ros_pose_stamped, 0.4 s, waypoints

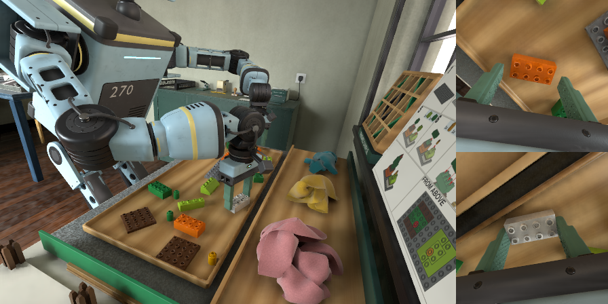R 580 -155 27, 0 0 -100, -35 -94 0, 63. L 513 221 48, 0 0 -100, -76 -65 0, 77. Base. Camera 721 -639 373, -32 86 -39, 93 37 7
right_pose: {position: {x: 0.5800, y: -0.1553, z: 0.0269}, orientation: {x: 0.984, y: -0.177, z: 0.002, w: 0.001}}
right_gripper: {position: 0.0626}
left_pose: {position: {x: 0.5133, y: 0.2215, z: 0.0480}, orientation: {x: 0.909, y: -0.418, z: 0.001, w: 0.000}}
left_gripper: {position: 0.0766}
base: {forward: 0.0000, left: 0.0000, turn_left: 0.000}

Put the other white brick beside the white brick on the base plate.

right_pose: {position: {x: 0.5766, y: -0.1533, z: 0.0575}, orientation: {x: 0.987, y: -0.162, z: 0.003, w: 0.000}}
right_gripper: {position: 0.0527}
